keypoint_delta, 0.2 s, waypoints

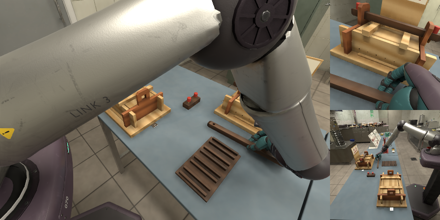R 309 461 332, -25 90 34, 70 -8 71, 15, tips 15 31 124, 24 61 126, 6 61 125, -10 40 60, -21 40 54. Base. Camera 487, 0 67 74, 100 0 0

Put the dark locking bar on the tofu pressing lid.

R470465500508498512488501491t502516495i498490497m500493497r500500499l500500499 B500500500
